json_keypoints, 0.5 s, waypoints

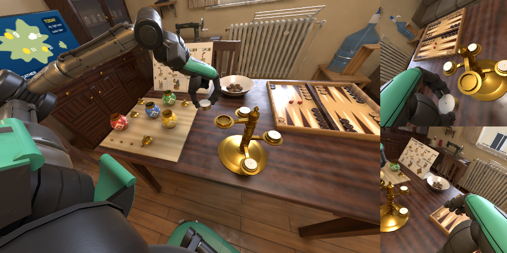R 512 -228 346, -10 37 -92, 73 66 19, 96, tips 15 -12 123, 21 106 124, 4 106 125, -13 107 122, -28 104 102. L 430 220 246, 0 1 -100, -83 56 0, 30, tips 15 -23 125, 24 -68 125, 6 -69 125, -10 -42 56, -22 -42 51. Base. Head 35 37. Camera 153 51 476, 52 46 -72, 57 -81 -11
{"right": {"points": [523.2, -272.9, 457.4, 469.1, -266.5, 335.7, 554.0, -190.5, 357.3], "thumb": [15.0, -12.0, 123.1], "index": [21.1, 105.6, 124.2], "middle": [4.0, 106.2, 125.3], "ring": [-12.5, 106.7, 121.6], "little": [-28.1, 104.4, 102.2]}, "left": {"points": [429.6, 218.7, 365.7, 408.8, 233.9, 245.9, 450.7, 205.8, 245.6], "thumb": [14.9, -23.0, 124.6], "index": [23.7, -68.4, 125.5], "middle": [6.0, -68.5, 125.1], "ring": [-10.3, -42.0, 56.2], "little": [-21.9, -41.9, 51.0]}, "base": [0.0, 0.0, 0.000], "head": [0.620, 0.647]}

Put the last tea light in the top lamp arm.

{"right": {"points": [523.4, -273.1, 457.2, 469.3, -266.6, 335.7, 554.2, -190.6, 357.2], "thumb": [14.9, -11.9, 123.1]}, "left": {"points": [433.9, 155.3, 354.5, 420.9, 167.4, 234.5, 447.6, 143.2, 234.6], "thumb": [15.8, -33.7, 122.5], "index": [22.9, -63.5, 124.4], "middle": [6.0, -63.2, 123.4], "ring": [-10.5, -42.2, 55.9], "little": [-21.5, -41.9, 50.9]}, "base": [0.0, -0.1, 0.000]}
